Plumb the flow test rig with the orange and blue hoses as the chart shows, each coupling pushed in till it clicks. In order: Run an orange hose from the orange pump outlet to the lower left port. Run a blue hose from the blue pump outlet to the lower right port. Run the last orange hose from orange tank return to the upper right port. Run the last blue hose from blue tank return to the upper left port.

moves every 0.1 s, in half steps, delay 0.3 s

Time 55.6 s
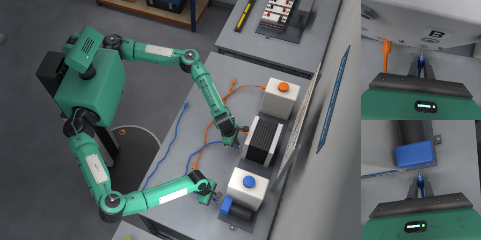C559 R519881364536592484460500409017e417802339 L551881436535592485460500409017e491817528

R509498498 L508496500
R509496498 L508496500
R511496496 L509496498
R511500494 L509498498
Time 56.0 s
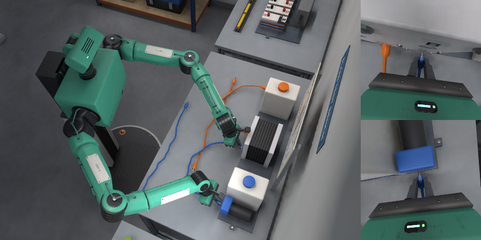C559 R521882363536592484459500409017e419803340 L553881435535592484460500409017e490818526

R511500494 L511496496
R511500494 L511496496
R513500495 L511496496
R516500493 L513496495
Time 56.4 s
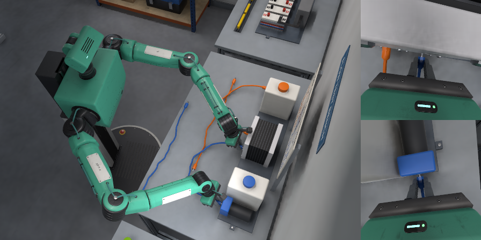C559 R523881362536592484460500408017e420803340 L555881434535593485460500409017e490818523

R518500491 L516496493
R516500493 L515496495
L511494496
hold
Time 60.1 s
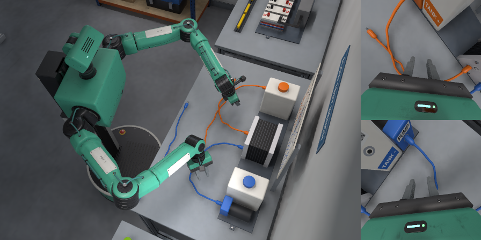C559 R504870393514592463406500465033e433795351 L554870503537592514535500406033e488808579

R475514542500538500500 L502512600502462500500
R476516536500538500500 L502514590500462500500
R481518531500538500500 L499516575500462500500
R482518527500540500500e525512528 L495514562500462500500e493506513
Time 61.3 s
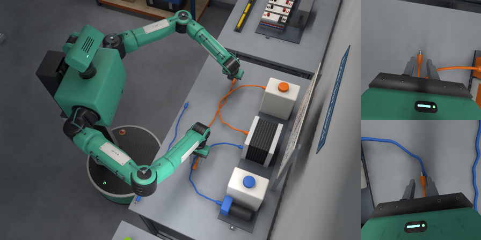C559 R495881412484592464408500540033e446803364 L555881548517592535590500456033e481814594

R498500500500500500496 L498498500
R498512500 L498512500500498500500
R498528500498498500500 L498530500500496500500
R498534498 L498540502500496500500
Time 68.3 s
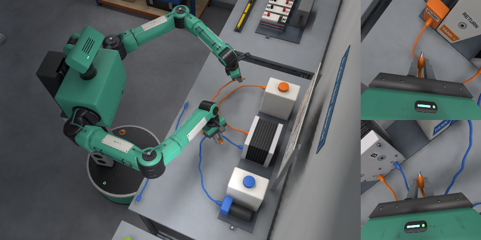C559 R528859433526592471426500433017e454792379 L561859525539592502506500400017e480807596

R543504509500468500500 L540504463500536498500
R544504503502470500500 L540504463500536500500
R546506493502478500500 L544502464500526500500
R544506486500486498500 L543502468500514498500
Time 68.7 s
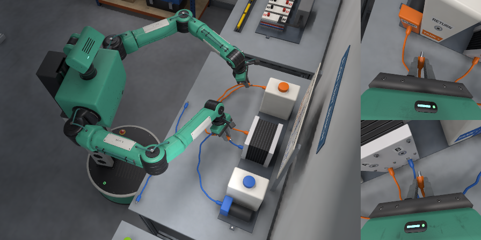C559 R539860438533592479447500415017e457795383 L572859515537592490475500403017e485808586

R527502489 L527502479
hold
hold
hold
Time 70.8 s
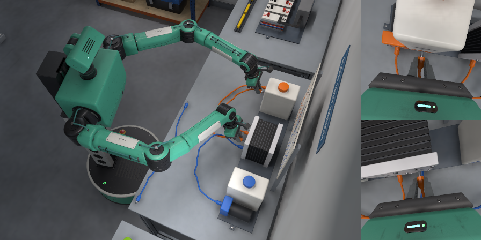C559 R553861436536592484460500409017e459799388 L584862508535592484460500409017e490811573

R511494496 L507496493
R511494496 L512496492
R511494496 L514496491
R513494497 L518498489
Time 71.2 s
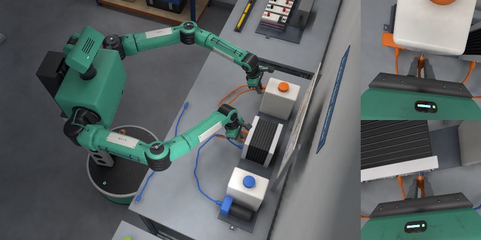C559 R554861435535592484459500409017e459799388 L585862508535593485460500408017e490811571

R500500498500500500500 L500500498500500500500
L500500498499500496500
hold
R498500498
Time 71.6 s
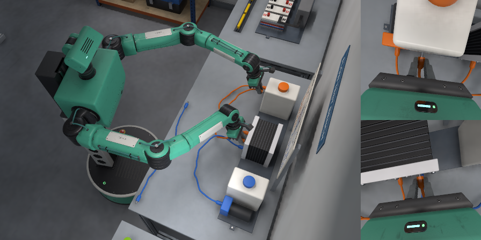C559 R555861434535592484459499409017e460800390 L585861508533593486460500408017e491811568

hold
hold
L490496498497502495500
L480494500
L473494505
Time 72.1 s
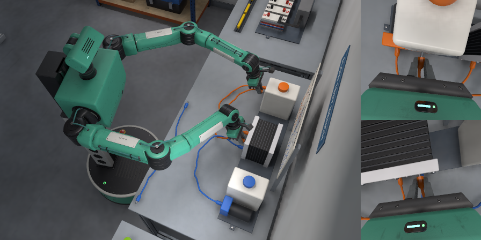C559 R555861434535592484459499409017e460800389 L585862508534593485460500408016e491811570

L474494505498500498500
L483496503
hold
hold
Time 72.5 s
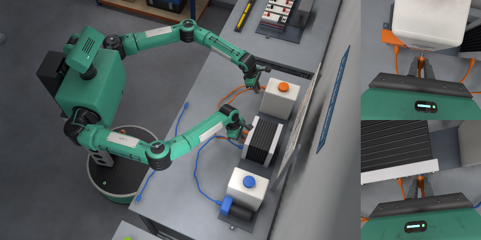C559 R555861434535592484459499409017e460799389 L582861508536592484459500409016e489811575

hold
hold
hold
L496496499
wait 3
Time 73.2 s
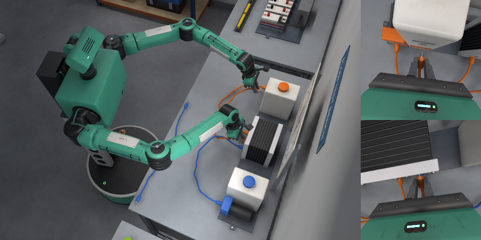C559 R555861434535592484459499409017e460799389 L581861508537591483459500409016e488811578

R500500498
R505500495
R507500493
R512502492
R517502489
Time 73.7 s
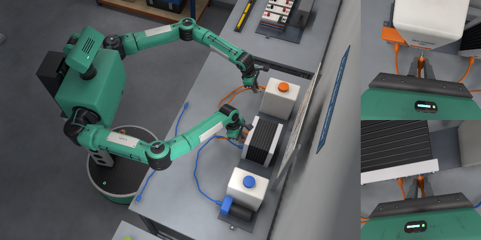C559 R555861434534592484459499409017e460800390 L580861508537591483459500409016e488811578

R519502488
R514500491
R514500491
hold
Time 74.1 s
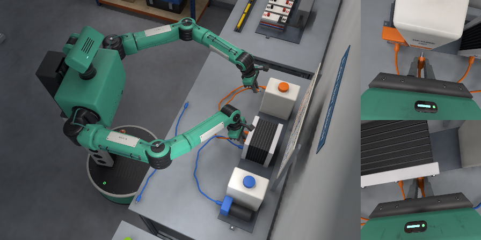C559 R556861434534593484459499409017e460800391 L580861509537591483459500409016e488811578

hold
R505500495
R498502498
hold
R498500500
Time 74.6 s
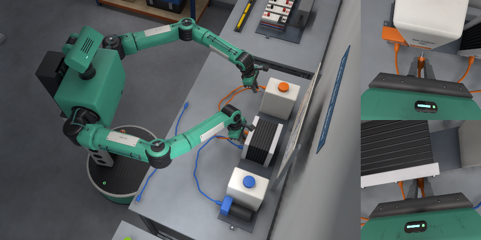C559 R556861434533593484459499409017e461800391 L580861509537591483459500409016e488812578

hold
hold
L498498500
L502498500
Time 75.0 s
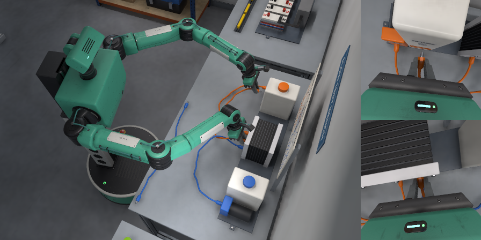C559 R556861434535592484459499409017e460800390 L581861508537591483459500409016e488811578

L508500502
L510500500
L509498496
L509496496
L507496495
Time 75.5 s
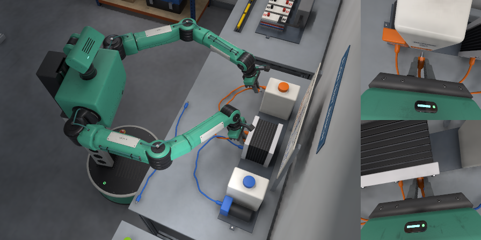C559 R556861434535592484459499409017e460800390 L582861509537591483459500409016e489812577

L507498495
L506500493
L507498493
L507496493
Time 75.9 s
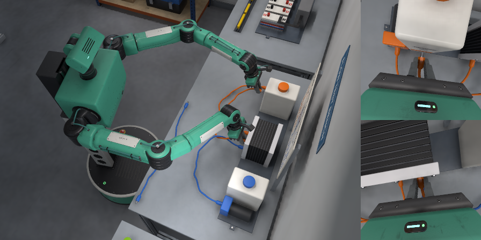C559 R556861434535592484459499409017e460800390 L584861508537591483459500409016e489812575

L507496493
L509496494
L511496494
L511496494
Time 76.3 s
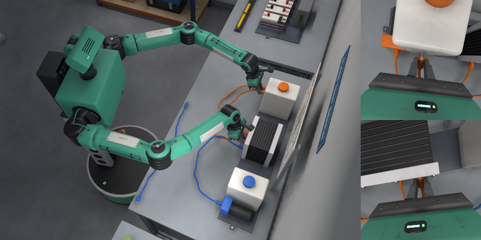C559 R556861434535592484459499409017e460800390 L586861507536592483459500409016e490812571

R498500500 L511496494
L513496495
hold
L507496497
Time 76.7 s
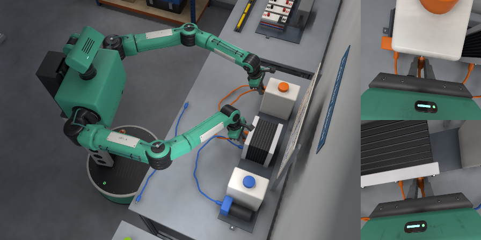C559 R556861434535592484459499409017e460800390 L588861506536592484459499409016e491812569

hold
hold
L500496500
L495498503
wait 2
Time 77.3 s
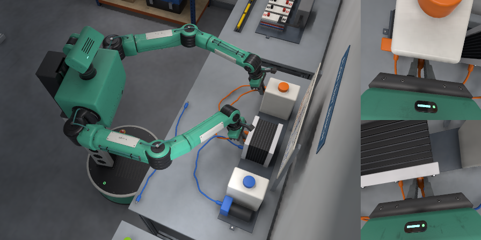C559 R556861434535592484459499409017e460800390 L588861506536592484459500409016e491812567

R496498499
hold
hold
hold
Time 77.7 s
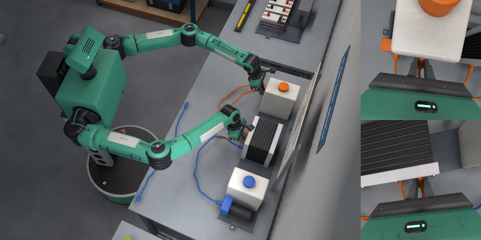C559 R556861434535592484459499409017e460800390 L588861506537591483459500409016e491812569

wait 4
R496498501500500500516 L495498503500500500516
hold
hold
R486486497 L486482499
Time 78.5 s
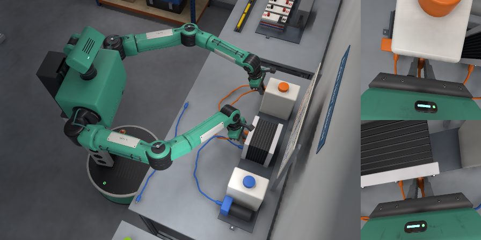C559 R556861434535592484459499409018e460800390 L588861506537591483459500409018e491812569

R468468496 L469462500
R442458486500506500500 L448450504500492500500
R418462473500518500500 L428456504500482500500
R404470460500528500500 L420472504500472500500
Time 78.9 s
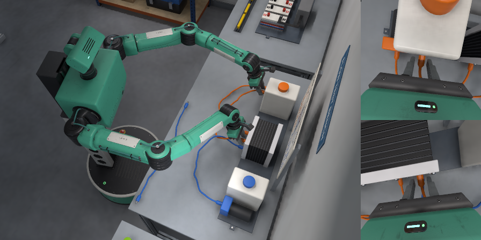C559 R554860434535592484459499409033e460799389 L587859506537591483459499409032e490812570

R401480455502534500500 L420486502500466500500e487482536
R400490451502536502500 L422494502500464502500
R397498446500536502500 L418498502500464502500
R397502444500534502500 L416500499500468502500
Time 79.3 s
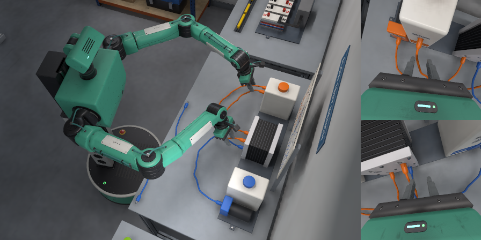C559 R537852428533592479447500415033e453792377 L572852508539591489473500404032e487808581

R397504442500532502500e453492441 L414502499502470502500
R397506442500530502500e450494443 L416502499502470502500
R399508445500528500500e448500444 L418502502500472500500
R397510446500528502500e446506446 L418504502500472502500
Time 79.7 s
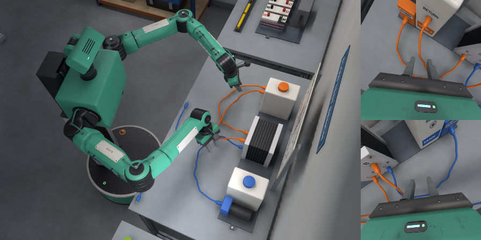C559 R516852418527592472428500431033e443790364 L556852508541591498497499400032e484806588

R395508446500528502500e440508445 L416504501500474502500
R393508445500528502500e436508446 L416508501500474502500
R395510446500528502500e435510450 L418512502500474500500
R396512448500528500500e432512453 L420516500502472500500
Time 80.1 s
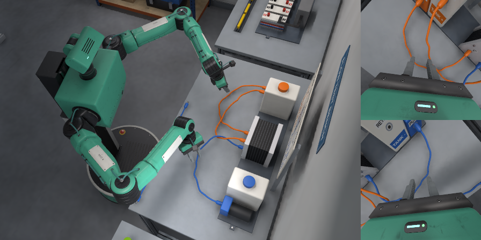C559 R492854405520592467414500449033e428789348 L536853508540592507520499402032e483804592

R400514451500528500500e430514455 L421518498502472502500
R400516451500528502500e429518459 L421520496500472502500
R398518451500528502500e423522460 L423520498500472502500
R398522449500530502500e418528463 L424524501500470502500
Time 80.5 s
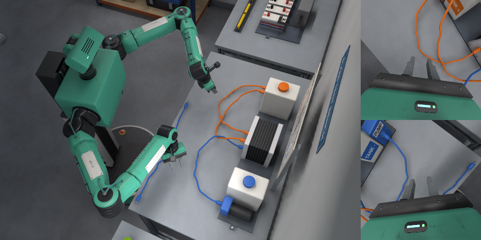C559 R473856395514592464406501465033e416791340 L521856509538591515537499407032e482805592

R398526449500532502500e411530465 L422528500500468502500e512500480
R402532449500536502500e407534467 L422534500500466500500e513492474
R406536448500538500500e407536475 L426536501500464500500e511484474
R416538452500538500500 L436540501500462502500e512492472
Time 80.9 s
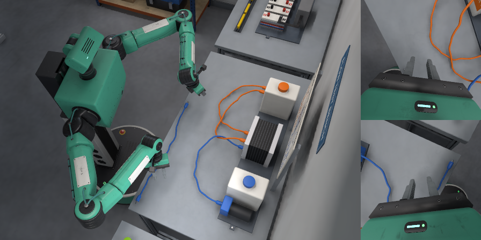C559 R453861385506592462401500485033e399795331 L505861508533592521556499417032e484807590

R428540461500538502500 L447542501500462502500e512508472
R442540474500538502500 L457542501500462502500e511528478
R454540484498538502500 L465540499500462500500e511532478
R467542493498532500500 L473542501500468500500
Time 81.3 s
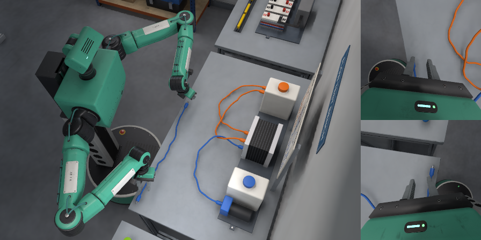C559 R434869374496592462401500512033e379803326 L491869508526592530576499435032e486805584

R480548496500522500500 L482548500500478500500
R492538500500512500500 L489538502498488500500
R497518504
L500502502500498500500
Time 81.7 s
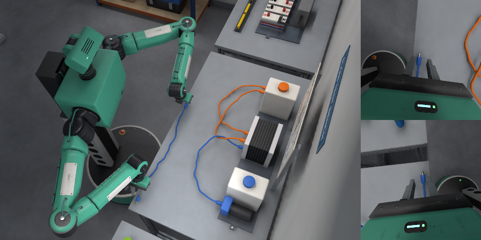C559 R425878371486592464407500536033e371807325 L484878508518592535590500456032e488811579

hold
hold
hold
hold
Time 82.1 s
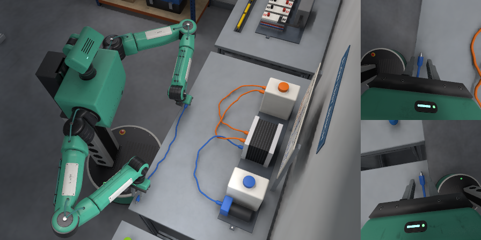C559 R425882371484592464408500539033e372808325 L484882508517592536591499459032e488815579

R499496504 L501498504
hold
L500500502
R497498504
hold
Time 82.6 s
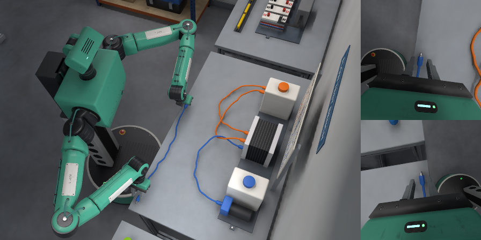C559 R425882371485592464408500539033e372808325 L484882508517592536591499459032e488815579

R498502502 L498502502
R498518500500502500500 L496518499
R496534497 L495534497498498502500
R496540499 L495540497
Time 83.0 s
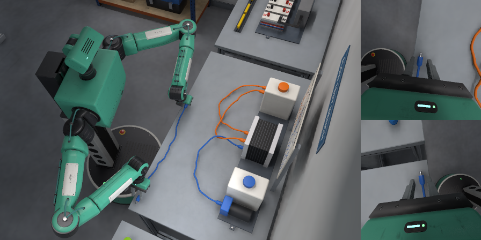C559 R425882371485592464408500539033e372808325 L484882508517592536591499459032e488815579

R498534502 L496534497
R497522504 L496524499
R495514503 L498514502
L498506502
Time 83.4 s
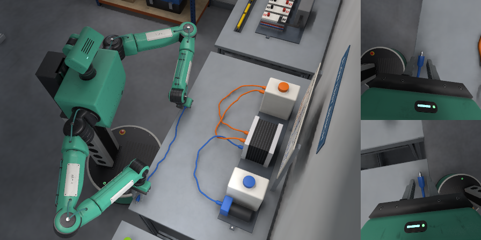C559 R424889371484592465408499540033e373810325 L484889507516592535592500460032e488819578

hold
hold
R500500502500500500467 L500500502500500500468
hold
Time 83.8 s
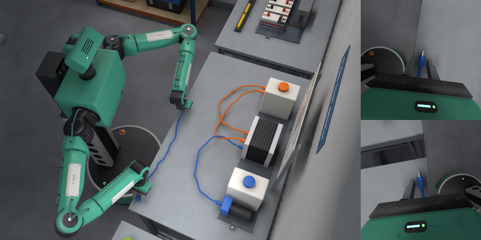C559 R424892371484592464408500540033e374811325 L483892507516592535592500460032e488821577

hold
hold
R498500502
hold
hold
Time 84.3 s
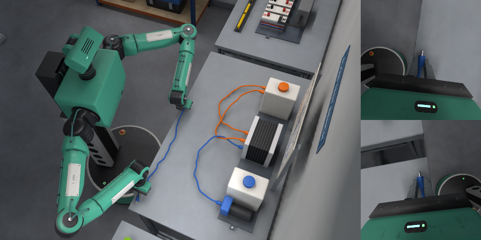C559 R424892371484592464408500540017e374811325 L483892507516592535592500460017e488821577

R500478502 L498472500e502480498
R503454505 L498444498e504464503
R513432507500492500500 L505420495500508500500e502456498
R525424509498484500500 L514416493500518500500e502452500
R536430512498474500500 L525422489500526500500
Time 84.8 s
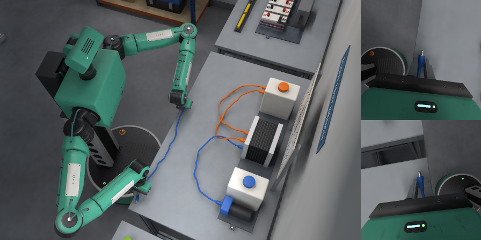C559 R425889371484592465408500540017e374810325 L484888507516592535592500460016e488820577

R543446511500468500500 L532438484500532500500
R553454513500464500500e538472506 L537448479500536500500
R558458518500464500500 L540454474500538498500
R565460521500464500500 L547458471500536498500
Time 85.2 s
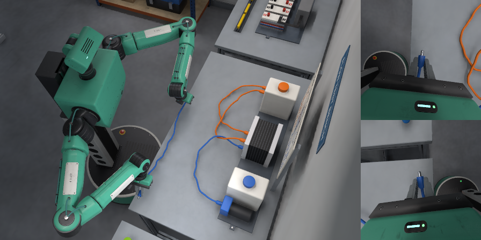C559 R432874373491592462403500524017e376806325 L488871504521592532583500444016e488808577

R573466521500464500500 L553464468500536500500
R583468523500462500500 L559470463500536500500e503478486
R589470526500462498500 L562474458498536500500e504482482
R591474523500464498500 L563476454498538498500e505486476
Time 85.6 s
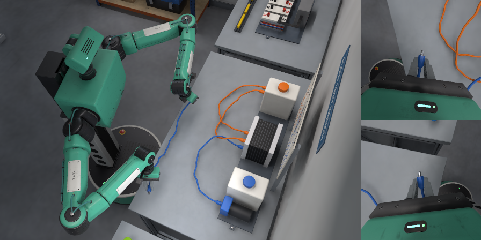C559 R446866376501592461400499497017e386800327 L498862497529592526565500424016e489802575

R594476519500464498500 L565478452498538498500e505490475
R598478520500464498500 L565484452498536500500e506494473
R600482522498464498500 L567490452500536500500
R599488524498464498500 L568494455500536498500
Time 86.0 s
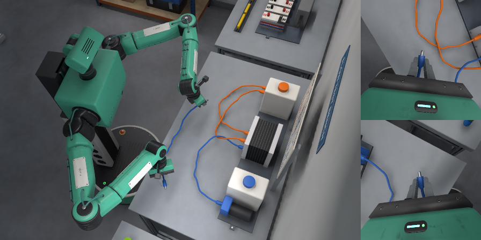C559 R463861380510592463404499474017e396796330 L510858488535592518545500411016e489799572

R600494522500464498500e557490530 L570498455498538498500
R596496518500464498500 L568500457498538500500
R591496515500462498500 L566500458498536500500
R585498513500462498500 L561502459498536498500e506512469
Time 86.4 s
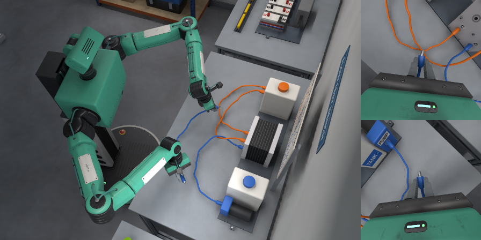C559 R485858384520592466414500449017e409794336 L525856478538592508521500402017e491799566

R579504514500464500500 L559506461498536498500e506512469
R572506509500464500500 L553508468500536500500e503512474
R567506503500464498500 L550510474500536500500
R562506498500464498500 L548512475498536498500
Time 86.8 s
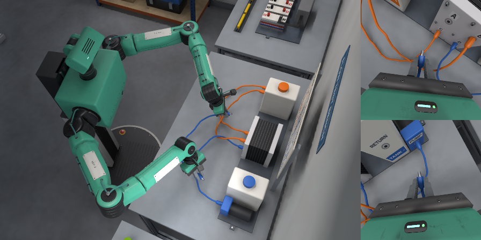C559 R506858387528592474433500426017e420792342 L541857467539592496490500400017e492801559

R558502498500466498500 L546514473498536498500
R552508494500476498500e523506515 L546516475500524500500
R547510491500488498500 L545514479500512500500
R528506491 L527506487
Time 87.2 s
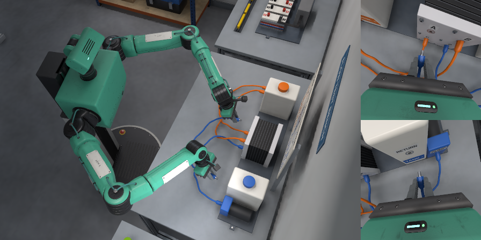C559 R520860387534592483454500411017e424795345 L552859461537592486464500407017e493805554

hold
R498494502498500500500
hold
hold
